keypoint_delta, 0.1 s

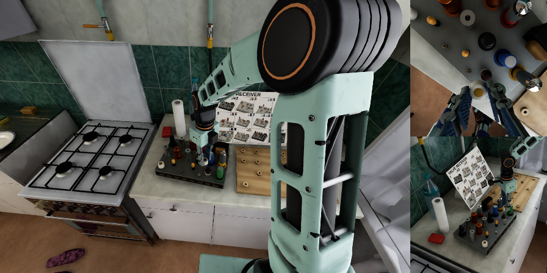R -2 545 436, 0 100 -1, 69 0 73, 28. Base. Camera 713, 0 69 72, 100 0 0

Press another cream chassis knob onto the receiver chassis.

R442511508503501506495500499 B500500500
